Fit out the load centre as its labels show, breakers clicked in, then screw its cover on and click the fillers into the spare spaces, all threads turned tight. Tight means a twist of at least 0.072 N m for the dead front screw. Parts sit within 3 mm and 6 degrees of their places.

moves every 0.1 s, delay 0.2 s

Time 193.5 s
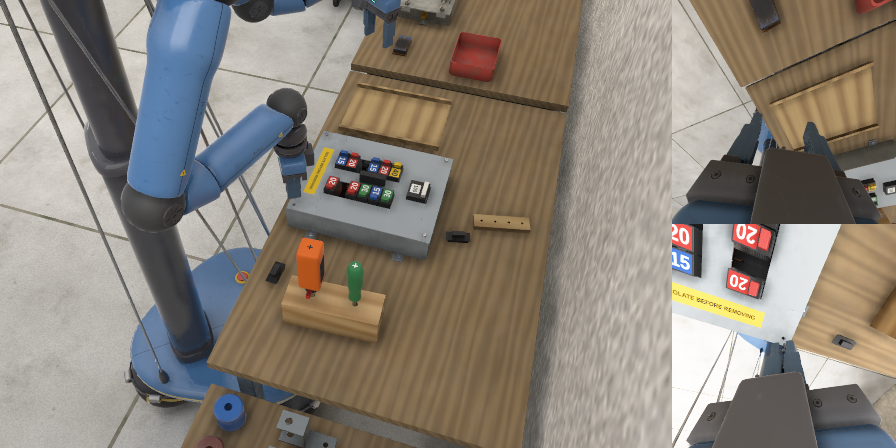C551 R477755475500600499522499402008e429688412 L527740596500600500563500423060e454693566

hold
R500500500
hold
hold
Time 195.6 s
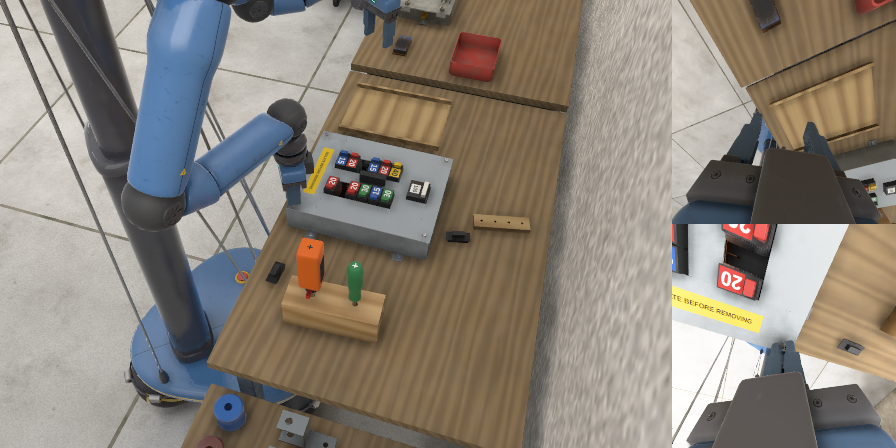C551 R477759476500600500522500402008e429689413 L527740596500600500563500423060e454693566

R503501500
R501500501
R500500501
R499500501
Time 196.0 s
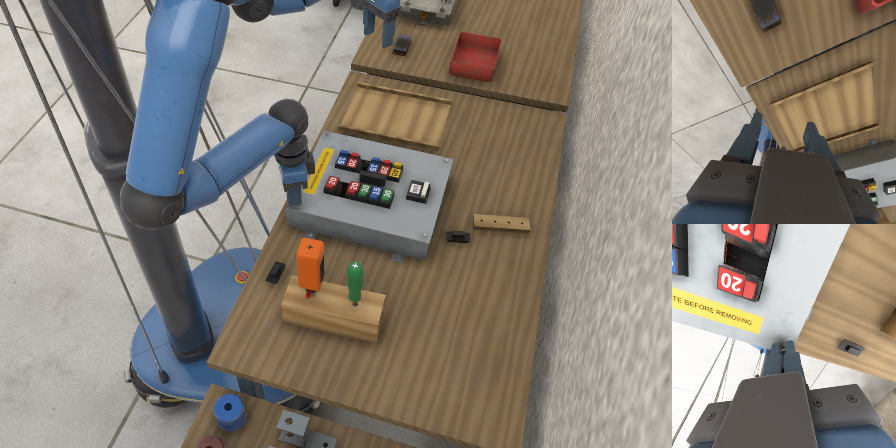C551 R478760476499600500522500402008e429689414 L527740596500600500563500423060e454693566

R498500501
R498500499
hold
R499500499
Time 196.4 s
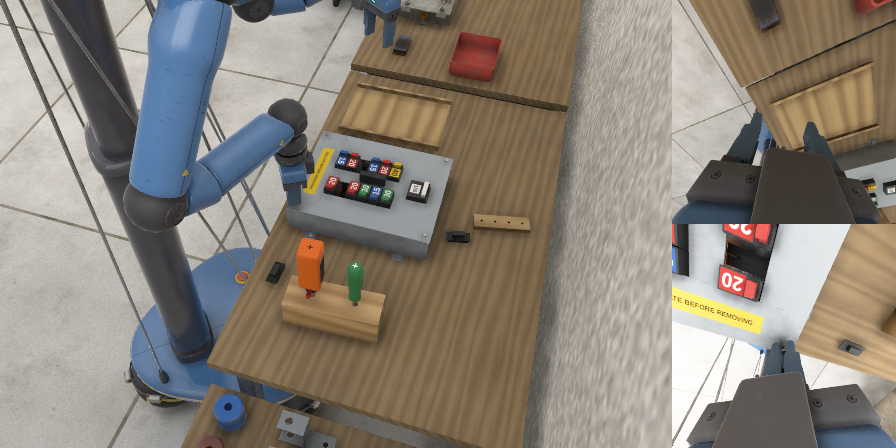C551 R477760476500600500522500402008e430689413 L527740596500600500563500423060e454693566

R500501499
hold
R501501500
hold
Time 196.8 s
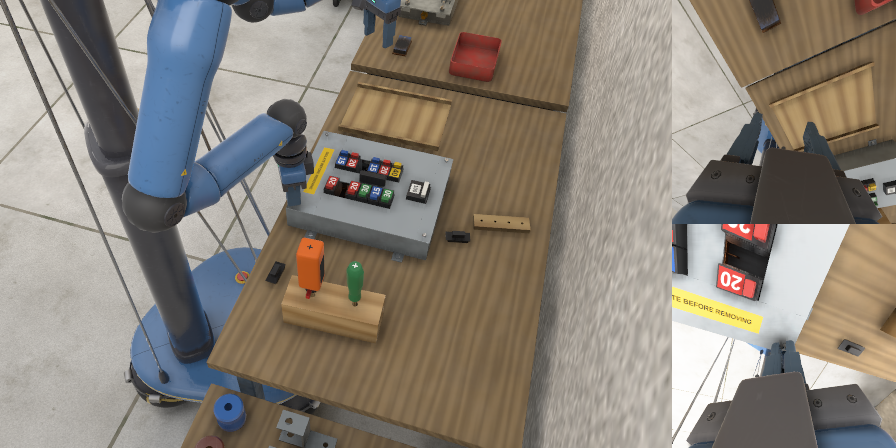C551 R477760476500600500522500402008e429689413 L527740596500600500563500423060e454693566

R500500500
hold
hold
R500503500
R500506500
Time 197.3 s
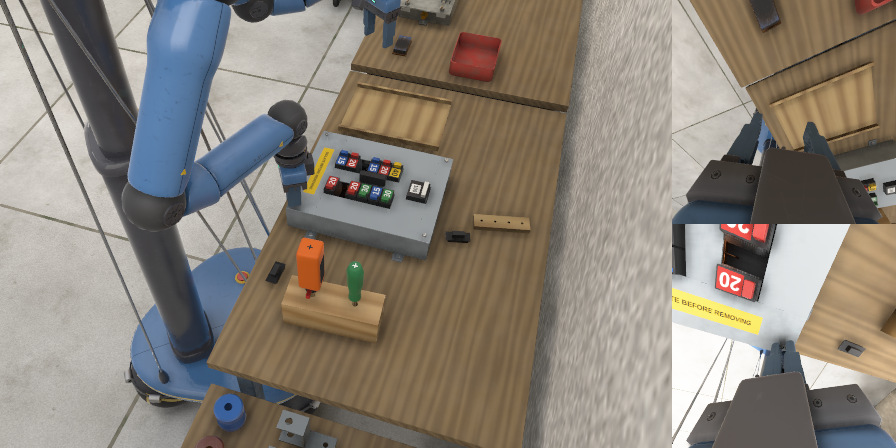C551 R477760476500600500522500402008e429689413 L527740596500600500563500423060e454693566

R500506500
R500504500500500500516
R500502500
hold
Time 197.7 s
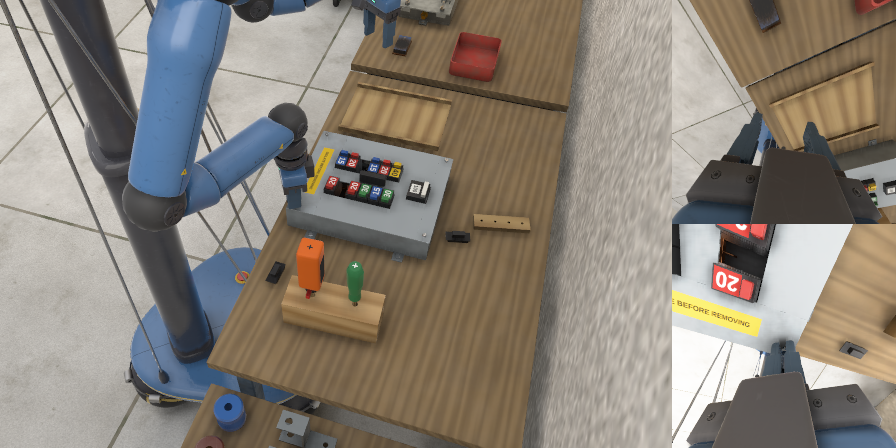C551 R477763476500600500522500402008e429689414 L527740596500600500563500423060e454693566

hold
hold
hold
R500500499
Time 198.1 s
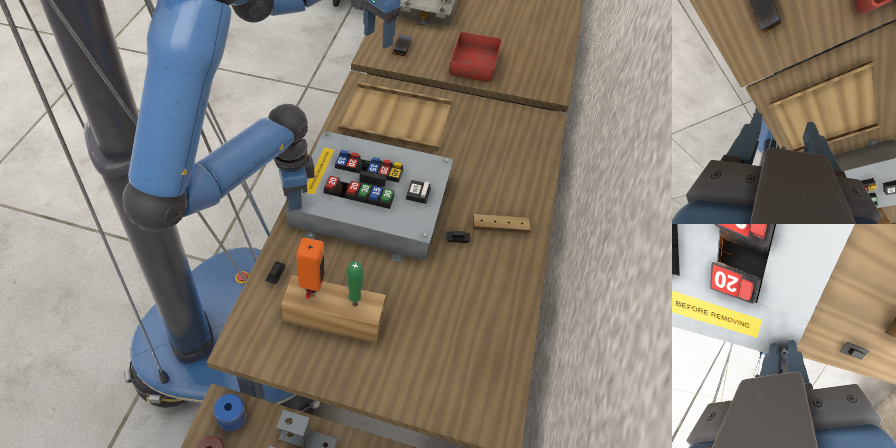C551 R477763476500600500522500402024e430689414 L527740596500600500563500423060e454693566

R500495499
R500489499
R500484500
R500481500
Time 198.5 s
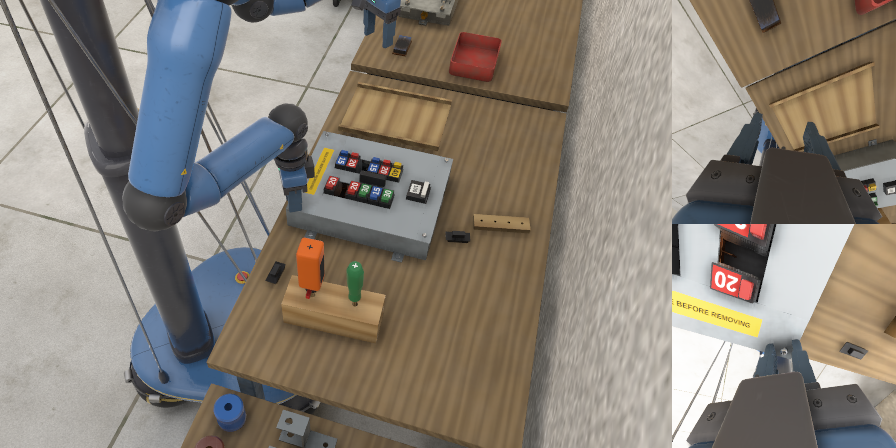C551 R477761475500600500522500402024e429689413 L527740596500600500563500423060e454693566

R500485500
R499491500
R499495500
R500498500
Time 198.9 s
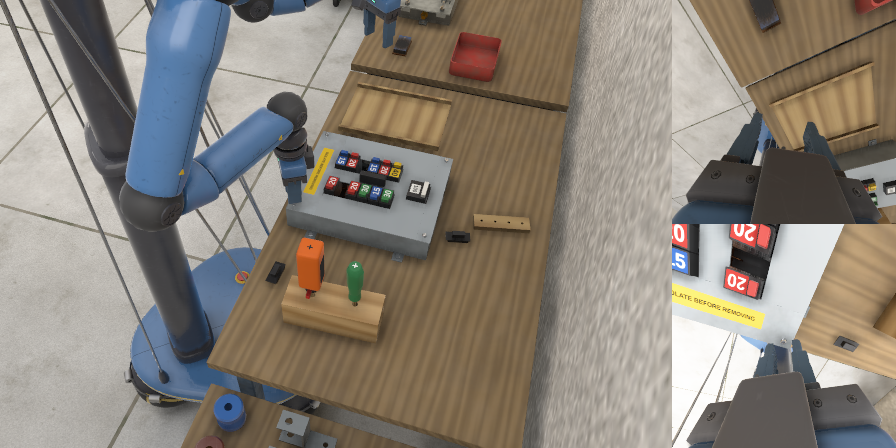C551 R477754475500600500522500402024e429688413 L527740596500600500563500423060e454693566

hold
hold
B499500500
B493502500
B482506500
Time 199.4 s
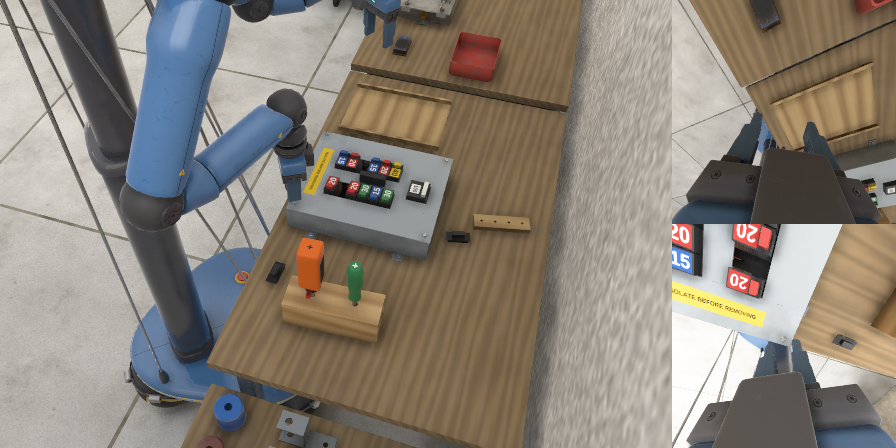C551 R477754475500600500522500402024e429688413 L527740596500600500563500423060e454693566

B469510500
B457513499
B449516499
B445517500
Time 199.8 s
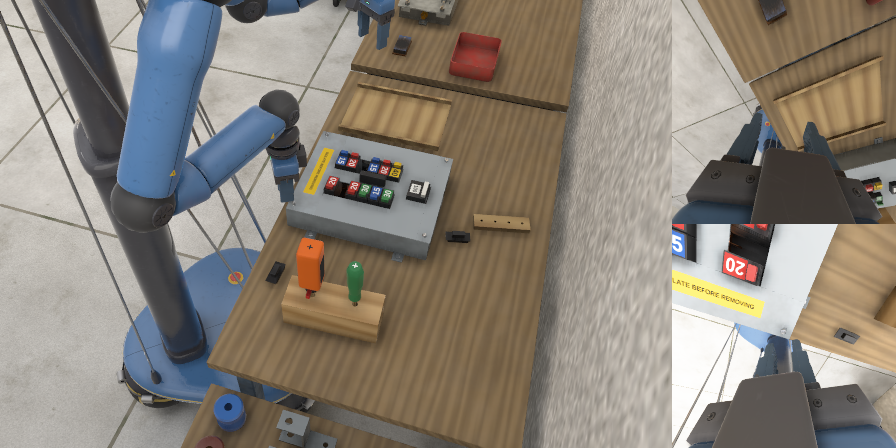C551 R469754475499600500522500402024e416688411 L518741595499600500563500422060e441693564

B443518500
B445517500
B451515499
B459513500
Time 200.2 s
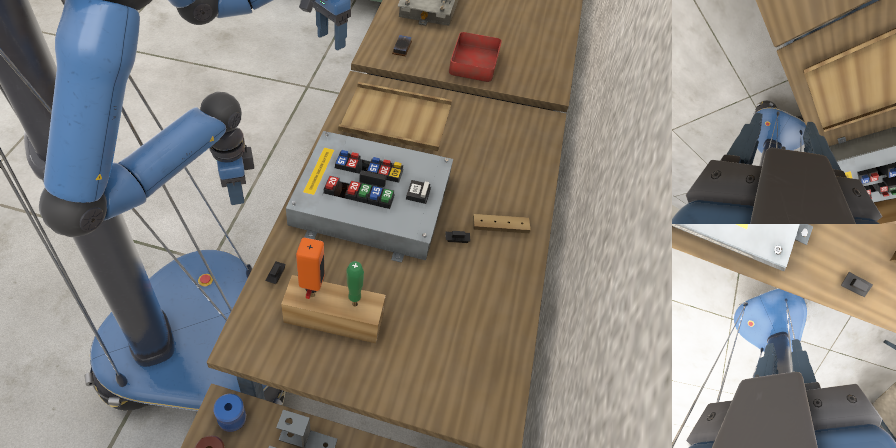C551 R440753472500600500522500402024e389688409 L490739592500600500563500422060e414693562

B469510500
B480506500
B492502500
hold
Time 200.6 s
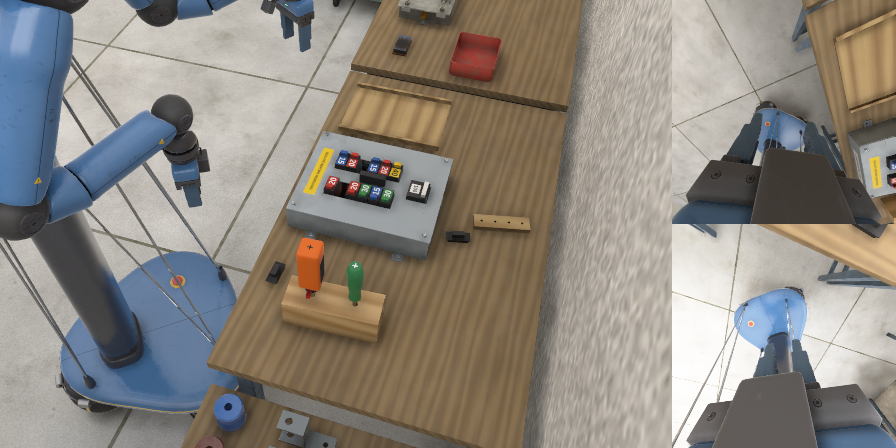C551 R422753471500600500522500402024e374688408 L472739591501600500563500422060e399693561

hold
hold
hold
hold
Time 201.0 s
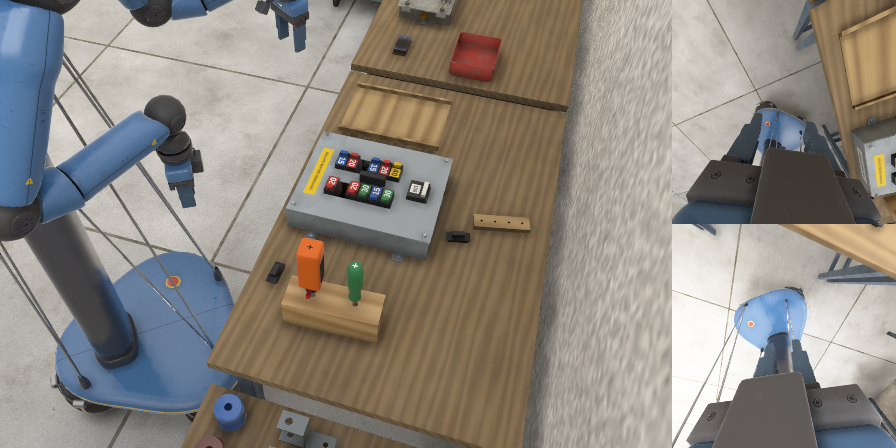C551 R423754471500600500522500402024e374688408 L473740591500600500563500422060e399693561

hold
hold
hold
hold
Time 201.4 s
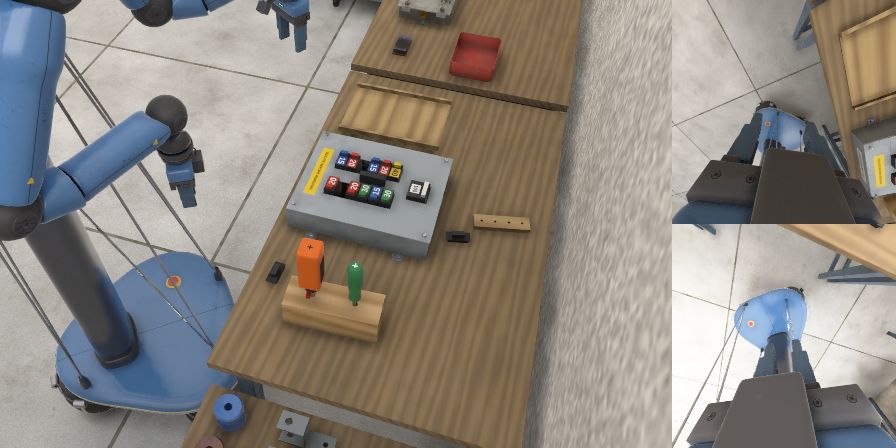C551 R422754470500600500522500402024e373688408 L471740591500600500563500422060e399693561

R503490500500501499540
R504478499500502499540
R508471497499502498540
R516467496499503497540
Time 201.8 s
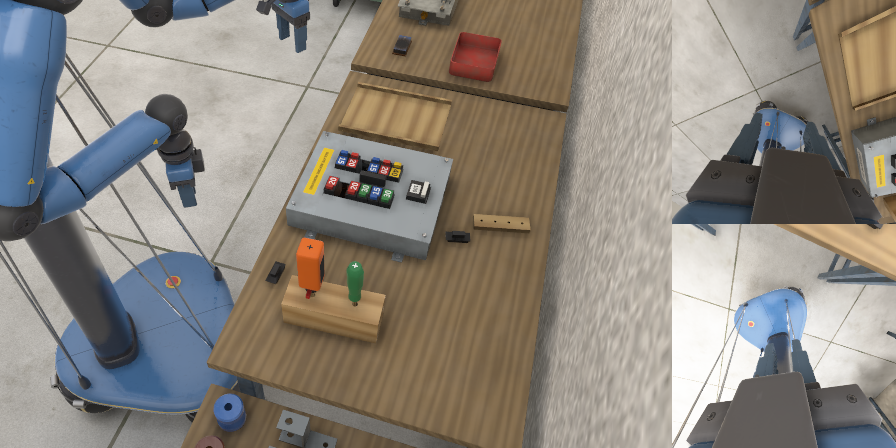C551 R423750470501600500521500402024e373688408 L472740591500600500563500422060e399693561

R527467493499504496538
R538470491499505496500
R544475489499505496500
R548479487499505495500
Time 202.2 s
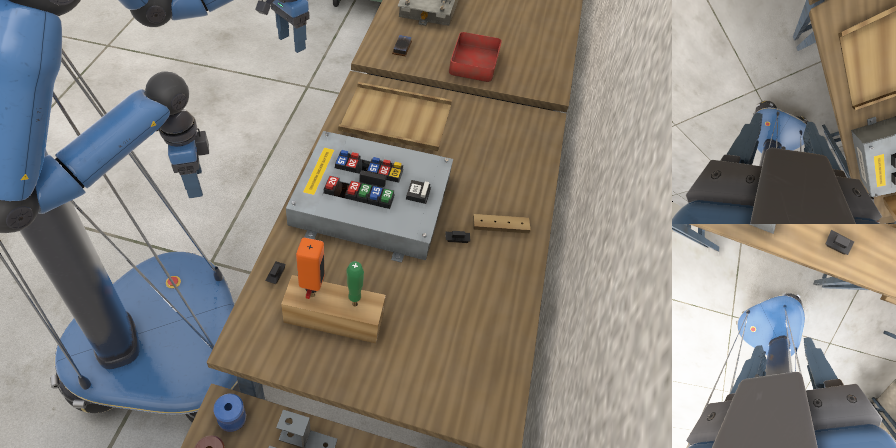C551 R432736468505600499516498401064e370692420 L472740591500600500563500422060e399693561

R549484485499506495500
R549488484499506495500
R549490482500505495500
R549491480500506494500
